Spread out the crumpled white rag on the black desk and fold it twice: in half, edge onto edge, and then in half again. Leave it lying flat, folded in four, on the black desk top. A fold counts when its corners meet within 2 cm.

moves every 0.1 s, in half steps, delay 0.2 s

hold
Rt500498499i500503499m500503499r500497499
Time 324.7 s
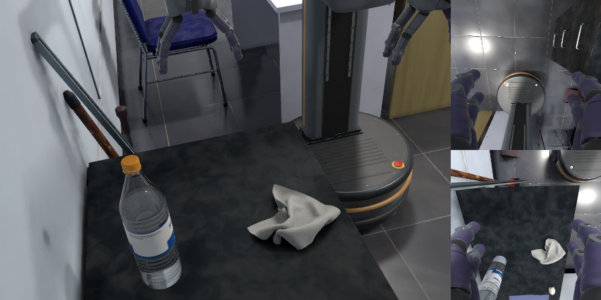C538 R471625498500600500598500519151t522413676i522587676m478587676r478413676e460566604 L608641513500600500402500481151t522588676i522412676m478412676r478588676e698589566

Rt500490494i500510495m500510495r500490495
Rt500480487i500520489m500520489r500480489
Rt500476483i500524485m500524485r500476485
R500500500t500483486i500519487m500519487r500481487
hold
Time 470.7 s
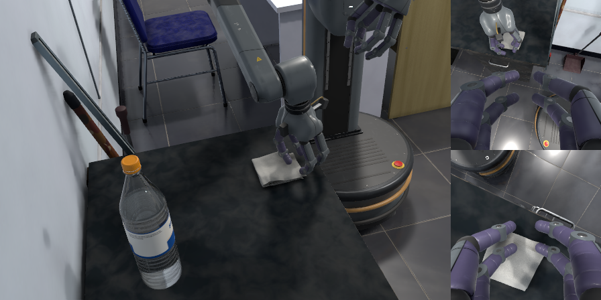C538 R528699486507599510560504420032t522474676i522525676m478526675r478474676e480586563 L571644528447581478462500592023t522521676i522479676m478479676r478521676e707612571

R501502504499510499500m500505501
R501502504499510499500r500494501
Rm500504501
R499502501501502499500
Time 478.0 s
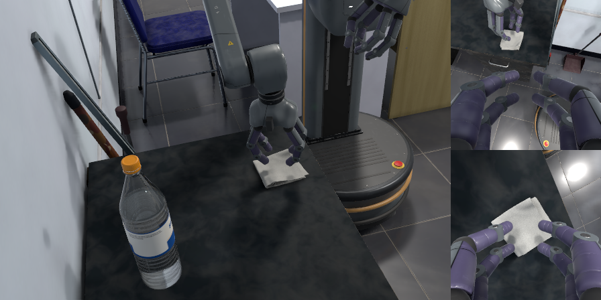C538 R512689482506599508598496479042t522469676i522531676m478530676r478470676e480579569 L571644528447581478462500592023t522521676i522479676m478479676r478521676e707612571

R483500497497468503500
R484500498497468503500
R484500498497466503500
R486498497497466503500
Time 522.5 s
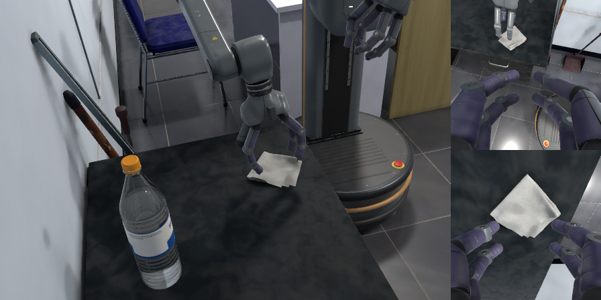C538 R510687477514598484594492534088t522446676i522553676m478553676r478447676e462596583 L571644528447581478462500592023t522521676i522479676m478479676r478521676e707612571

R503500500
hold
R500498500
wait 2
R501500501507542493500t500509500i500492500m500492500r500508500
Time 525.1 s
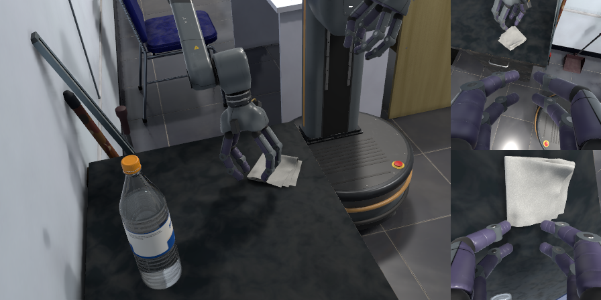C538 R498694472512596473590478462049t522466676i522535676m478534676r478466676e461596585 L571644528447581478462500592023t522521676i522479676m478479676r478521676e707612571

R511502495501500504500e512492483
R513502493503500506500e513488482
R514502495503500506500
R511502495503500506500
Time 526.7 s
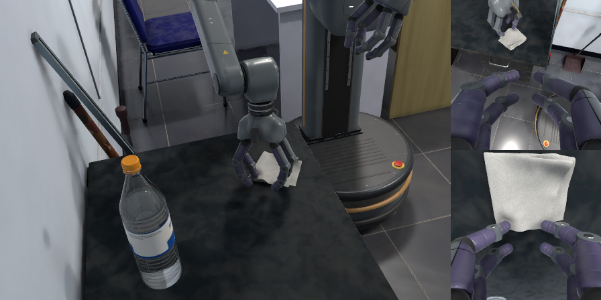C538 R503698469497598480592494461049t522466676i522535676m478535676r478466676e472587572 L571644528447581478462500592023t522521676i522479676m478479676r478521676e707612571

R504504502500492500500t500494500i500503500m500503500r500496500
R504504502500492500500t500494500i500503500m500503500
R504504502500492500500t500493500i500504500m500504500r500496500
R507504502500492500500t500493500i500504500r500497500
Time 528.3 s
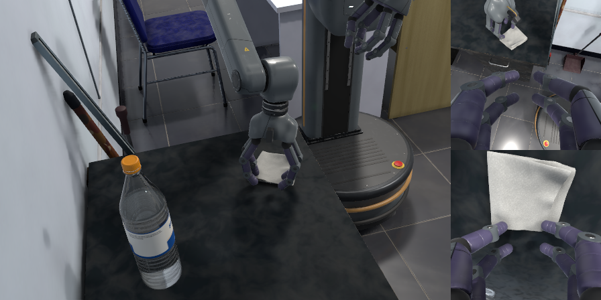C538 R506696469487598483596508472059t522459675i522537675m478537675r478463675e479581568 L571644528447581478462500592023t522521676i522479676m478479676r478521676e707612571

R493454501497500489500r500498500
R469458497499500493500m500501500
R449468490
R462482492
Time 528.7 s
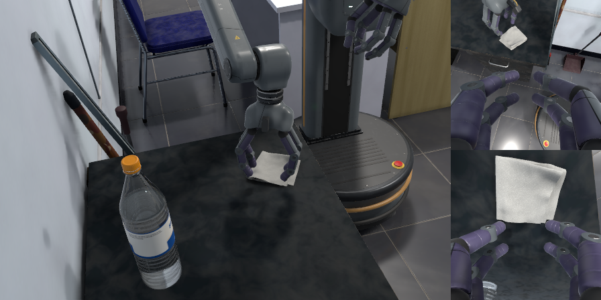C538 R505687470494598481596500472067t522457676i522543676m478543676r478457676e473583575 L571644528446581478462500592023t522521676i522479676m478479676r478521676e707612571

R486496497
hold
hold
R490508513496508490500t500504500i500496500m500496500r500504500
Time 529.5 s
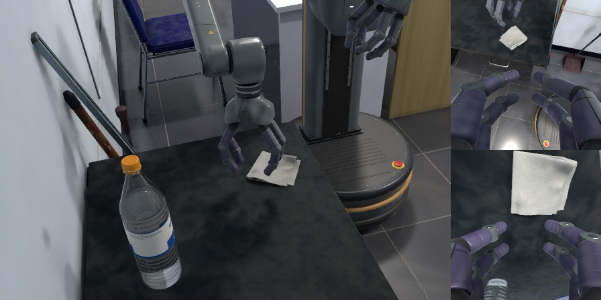C538 R496687472503597477593489466053t522464676i522537676m478536676r478464676e463592586 L571644528446581478462500592023t522521676i522479676m478479676r478521676e707612571

R500504506t500507498i500488497m500489497r500512497e496504507
R501502501500500500500t500502500i500497500m500498500r500502500e501496499
R500502500t500505499i500492498m500493498r500507498e501498499
Rt500516495i500478492m500478492r500522492 L499500501
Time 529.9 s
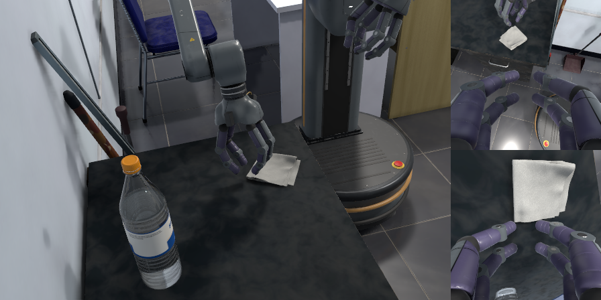C538 R494689474510596474590480461027t522476675i522522675m478523675r478478675e460595590 L572644528446581478462500592023t522521676i522479676m478479676r478521676e707612571

R500498500t501500500i500499500m500499500r500501500
R500500500t500501500i500497500m500497500r500503500
R501508501499500496500t500496502i500505503m500505503r500495503
R503518500496500493500t500497502i500506502m500505502r500494502
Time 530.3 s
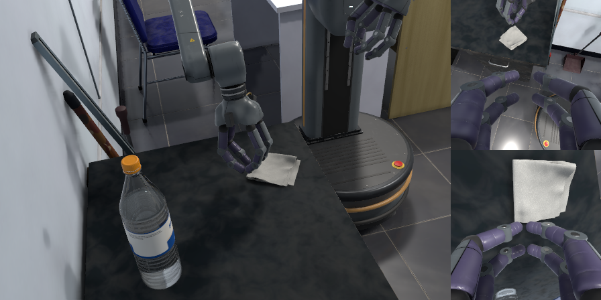C538 R494689474510596474590480461011t522483673i522513672m478513672r478487672e460595590 L571644528447581478462500592023t522521676i522479676m478479676r478521676e707612571

R506522497496500493500t500494502i500510503m500509503r500490503
R509520495497500494500i500509502m500509502
R511514495r500495501
R511508495
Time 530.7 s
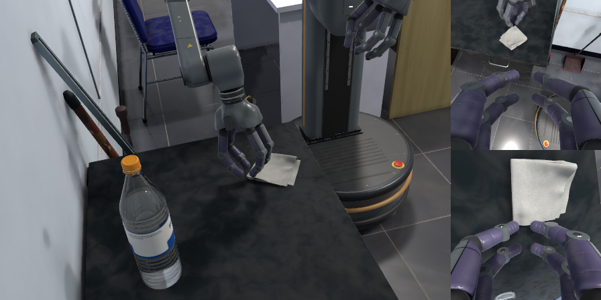C538 R495692474514595472589475461021t522479675i522519675m478519675r478481675e458598590 L571644528447581478462500592023t522521676i522479676m478479676r478521676e707612571

R511504495
R513502493499500499500
R513500493500500500500
R516500493501500501500
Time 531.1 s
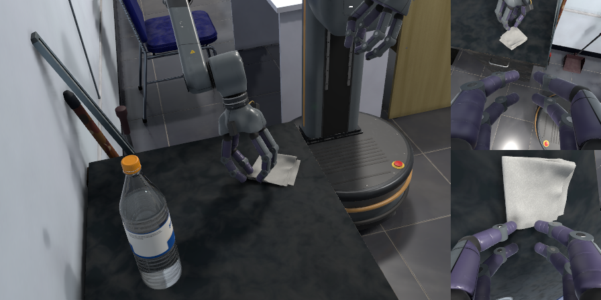C538 R498695473516595471588474461029t522476676i522524676m478525676r478476676e459600588 L571644528447581478462500592023t522521676i522479676m478479676r478521676e707612571

R517500492501500504500
R517500492503500506500
R516500493501500504500
R514500495500500503500
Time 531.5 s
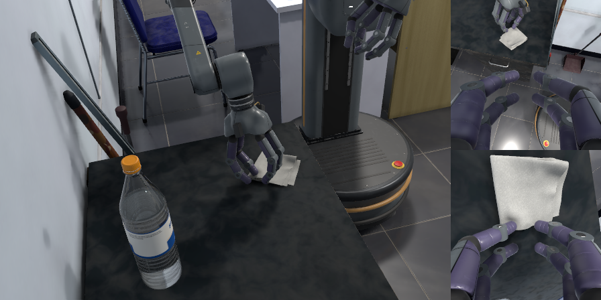C538 R501695471514595472589476461029t522476676i522524676m478525676r478476676e462596584 L571644528447581477462500592023t522521676i522479676m478479676r478521676e707612571

R514500495501500504500
R514502495503500506500
R510502496
hold
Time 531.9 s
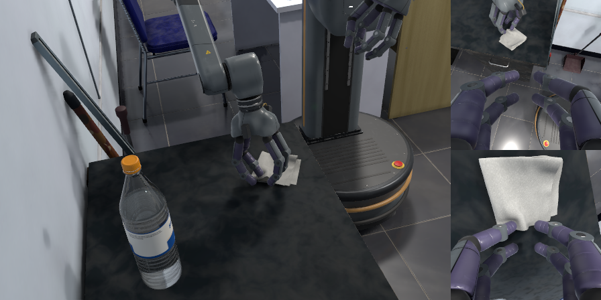C538 R504695470510596474590480461029t522476676i522524676m478525676r478476676e465593580 L571644528447582477462500592023t522521676i522479676m478479676r478521676e707612571

hold
R503498500501496504500t500498500i500502500m500502500r500498500
R507500499504494507500t500496500i500504500m500504500r500496500
R511502497503494509500t500496500i500504500r500496500
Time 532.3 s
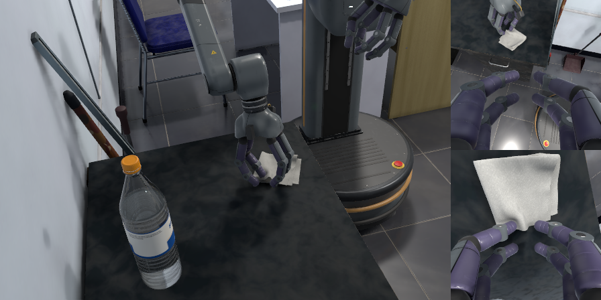C538 R505696469509596474590481461029t522476676i522524676m478525676r478476676e466592578 L571644528447581478462500592023t522521676i522479676m478479676r478521676e707612571

R510504499503494509500
R506504500503496509500
R503506500503498509500
R503506500503500509500
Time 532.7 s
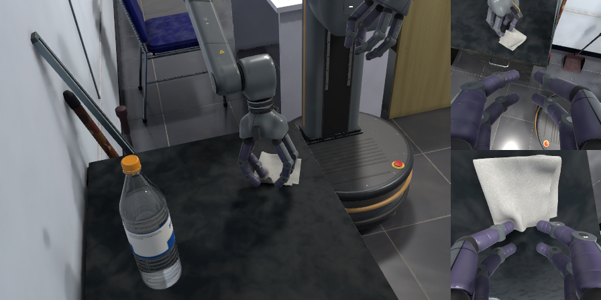C538 R506696469504597477593488465037t522472676i522528676m478528676r478472676e470588574 L571644528447581478462500592023t522521676i522479676m478479676r478521676e707612571

R503508500503500506500
R501506499501500504500
R500506500501500504500t500497500i500502500m500502500r500498500
R503506500501496501500
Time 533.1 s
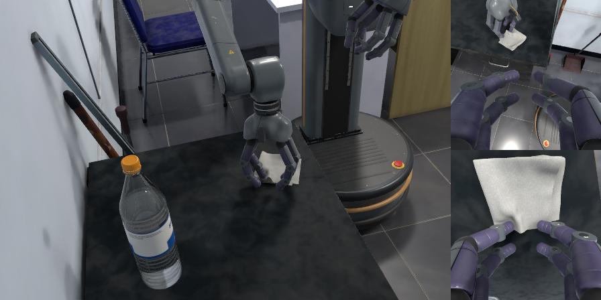C538 R507697469499598479594494465037t522472676i522528676m478528676r478471676e473586571 L572644528447581477462500592023t522521676i522479676m478479676r478521676e707612571

R506506500501492501500t500494501i500504500m500504500r500496500
R504504502500490500500t500494501
R504504502500490500500t500493501i500504500m500504500r500496500
R504506502500490500500t501493501
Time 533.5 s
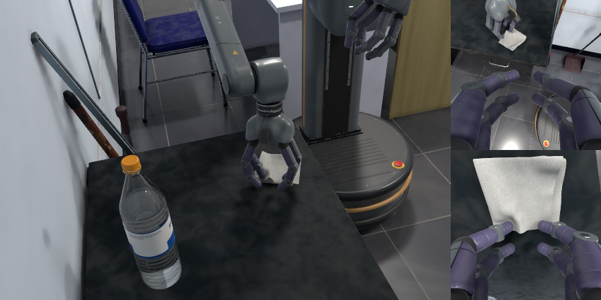C538 R508698469497598480595496469042t522469675i522531676m478531676r478469676e474586570 L572644528447581477462500592023t522521676i522479676m478479676r478521676e707612571

R504506502500492500500t501492501i500504500m500503500r500497500
R504504502500492500500
R506506503500490500500t500492501i500504500m500503500r500497500
R504506504499490499500
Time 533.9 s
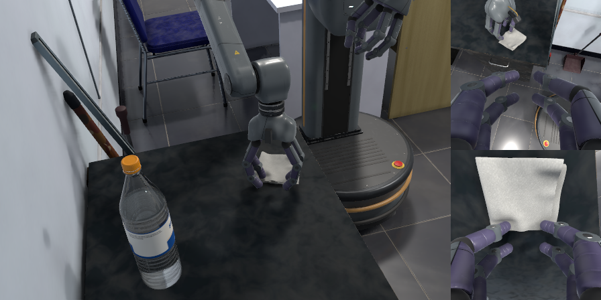C538 R509698469498598480597497475051t522464676i522535676m478535676r478465676e474586570 L572644528446581478462500592023t522521676i522479676m478479676r478521676e707612571

R503506503499492499500t500494501
hold
R499506501500498500500
R500502500501500507500t500497501e510494490
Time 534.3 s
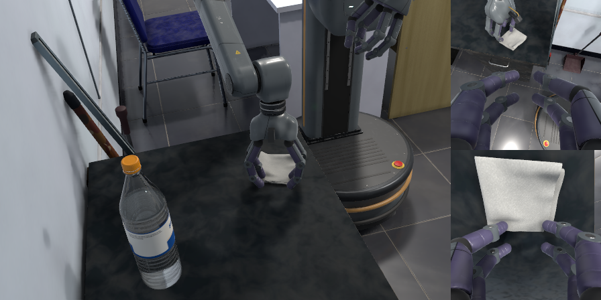C538 R510698469499598480598497481057t522461676i522537676m478537676r478463676e474587571 L572644528446581478462500592023t522521676i522479676m478479676r478521676e707612571

R503498500504500516500t500496500i500502500m500502500r500498500e529480481
R503494500502500517500
R504488499500500514500t500500499
R500480500500500503500i500498500m500498500r500502500
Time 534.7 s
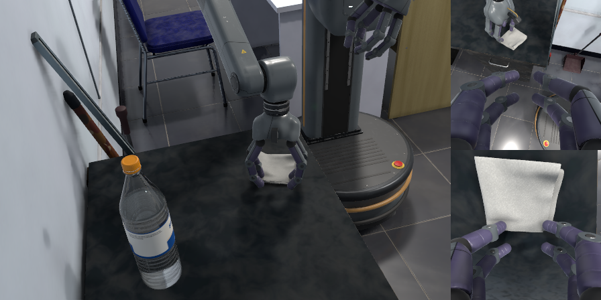C538 R510698469493598482598503482061t522458677i522538676m478538676r478462676e477584568 L571644528447582478462500592023t522521676i522479676m478479676r478521676e707612571

R499470501500500492500t500507499i500491498m500491498r500510498
R496460501499500487500t500511498i500483496m500483496r500517496
R489456500497500489500t500501500i500498500m500498500r500502500 L499500501
R458458493499500493500t500498501i500509502m500509502r500491502
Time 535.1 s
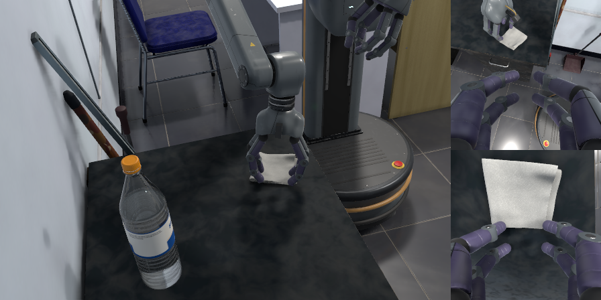C538 R510693469491598482598506482058t522459675i522536676m478536676r478464676e478582569 L572644528446581478462500592023t522521676i522479676m478479676r478521676e707612571

R431466489m500512502r500488502
R448484492
R480496497
hold
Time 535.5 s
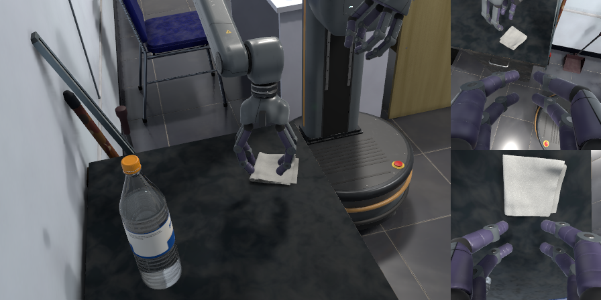C538 R501684468497598480598500482057t522461676i522538676m478538676r478463676e471585576 L571644528446581478462500592023t522521676i522479676m478479676r478521676e707612571

hold
R503500500
hold
R510504516501502501500
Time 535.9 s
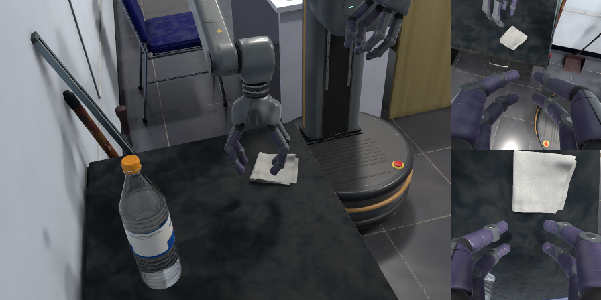C538 R500684468496598481598500482058t522461676i522539676m478539676r478461676e471585576 L572644528446581478462500592023t522521676i522479676m478479676r478521676e707612571

R526508544500506506500
R537510564501510510500
R540510570504512510500e510470516
R541512569503512509500
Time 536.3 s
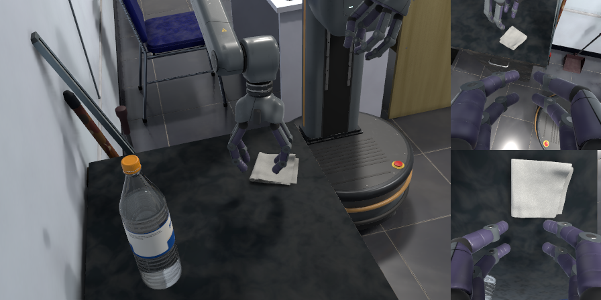C538 R503685474493598481598503479058t522461676i522539676m478539676r478461676e472581579 L571644528447582478462500592023t522521676i522479676m478479676r478521676e707612571

R538516569503512509500
R530518554504508510500
R515522524504504507500
R506526503504500504500
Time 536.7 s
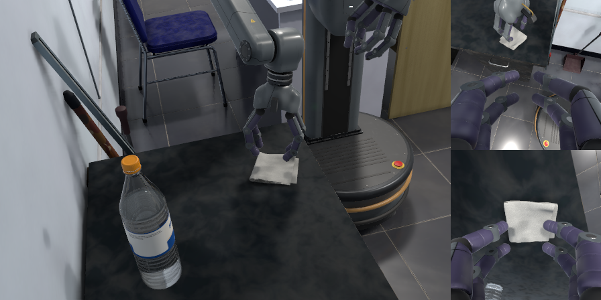C538 R512688489484597483595510470058t522461676i522539676m478539676r478461676e476574581 L571644528447582478462500592023t522521676i522479676m478479676r478521676e707612571

R501526499503500503500
R500520500
R500516500501500501500
R500512500
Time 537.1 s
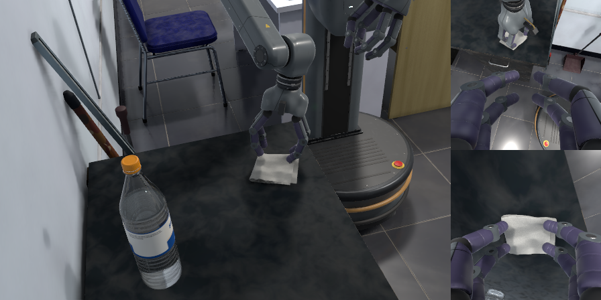C538 R513693490480597485594514469058t522461676i522539676m478539676r478461676e478574577 L571644528447582478462500592023t522521676i522479676m478479676r478521676e707612571

R500512500500500503500
R500508500
R503504500
R501498501t500498500i500502500m500501500r500498500
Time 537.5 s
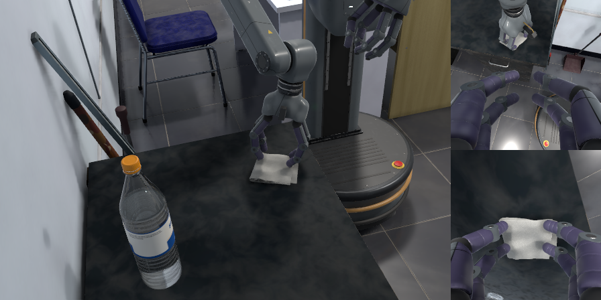C538 R513696490479597486594516469058t522461676i522539676m478539676r478461676e480574575 L571644528447581478462500592023t522521676i522479676m478479676r478521676e707612571

R499490501i500503500
R499478501500500497500
R500462500i500501500m500501500
R500462500
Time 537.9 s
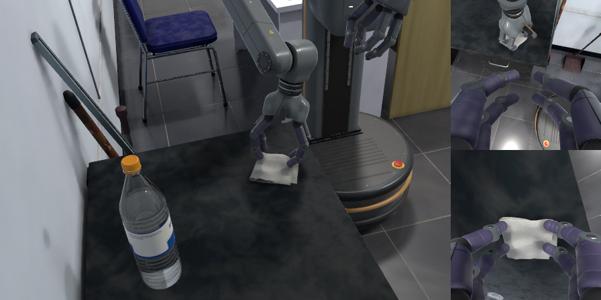C538 R513695491479597486594516469061t522460676i522540676m478540676r478460676e479574576 L571644528447581478462500592023t522521676i522479676m478479676r478521676e707612571

hold
hold
hold
hold
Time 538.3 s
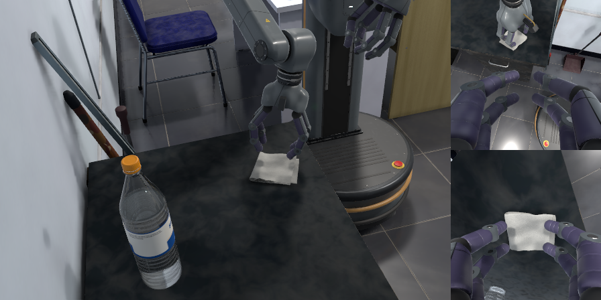C538 R513689491480597486594515469062t522460676i522541676m478540676r478459676e478573579 L571644528446581478462500592023t522521676i522479676m478479676r478521676e707612571

R501464504t500497500i500502500m500503500r500497500
R501430510t500496500i500504500m500505500r500496500
R504418518t500496500i500505500r500495500
R506420530t500496500i500504500m500504500
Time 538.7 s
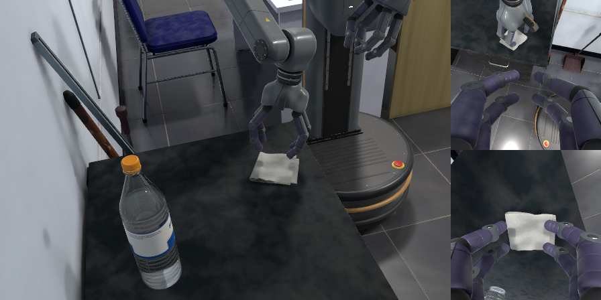C538 R513687491480597486594515469063t522459676i522541676m478541676r478459676e478572580 L571644528447581478462500592023t522521676i522479676m478479676r478521676e707612571

R508422537t500496500i500504500m500504500r500496500
R508424543t500496500i500504500m500504500r500496500
R509430547501500501500t500497500m500504500r500496500
R510436551m500502500
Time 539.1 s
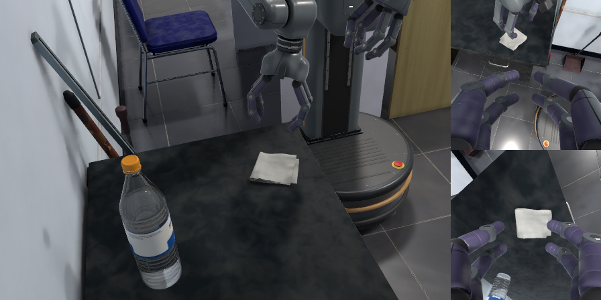C538 R514669497480597485594514469073t522454676i522546676m478546676r478454676e476568592 L571644528446581478462500592023t522521676i522479676m478479676r478521676e707612571

R510446548
R509456544i500501500
R506470535
R504482524
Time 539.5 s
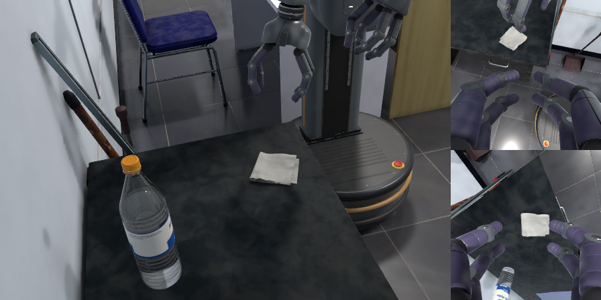C538 R517653508480597485594515470079t522451676i522549676m478549676r478451676e474565606 L571644528446581478462500592023t522521676i522479676m478479676r478521676e707612571

hold
R500498503
hold
hold
